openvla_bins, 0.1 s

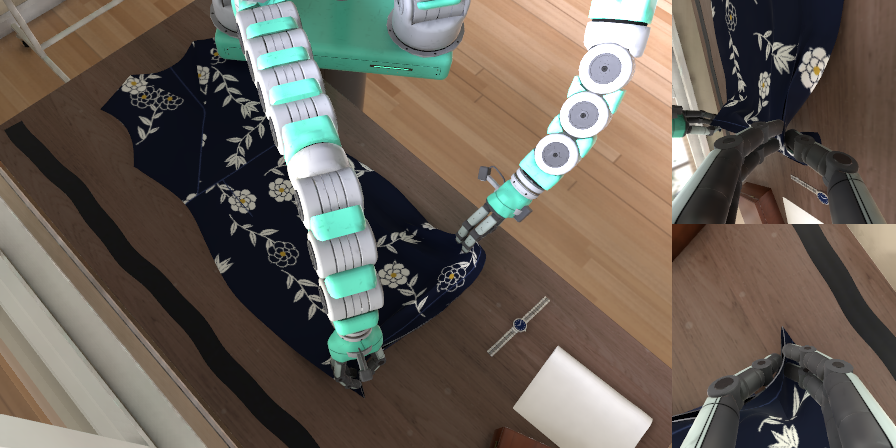R 41 275 1021, 8 72 69, -96 24 -14, 0, tips 0 -10 146, 12 7 147, -12 5 146. L 258 33 1097, -55 66 51, 64 -7 77, 0, tips 0 8 146, 12 -7 147, -12 -11 148. Camera 1878, 2 -42 -91

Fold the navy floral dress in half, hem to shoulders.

129 127 122 125 131 127 0 128 128 128 128 128 128 128 128 128 134 133 139 129 125 128 0 128 128 128 128 128 128 128 128 128
